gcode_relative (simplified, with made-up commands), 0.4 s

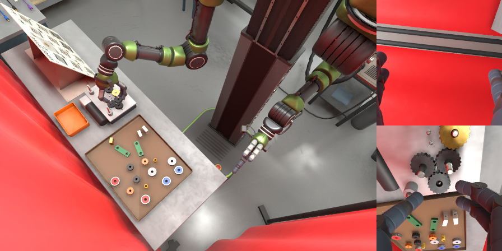R 455 -369 954, 5 23 -97, -98 17 -1, 42, tips 0 -30 145, 12 29 147, -12 29 147. L 359 215 1071, 100 0 7, 7 0 -100, 126, tips 0 75 145, 12 -74 147, -12 -74 147. Base. Camera 694 193 1857, -36 -24 -90, -67 74 7

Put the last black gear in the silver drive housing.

T1 G91 G1 X1.1 Y2.3 Z-16.3 A0.1 B0.0 C-2.5 S41.2
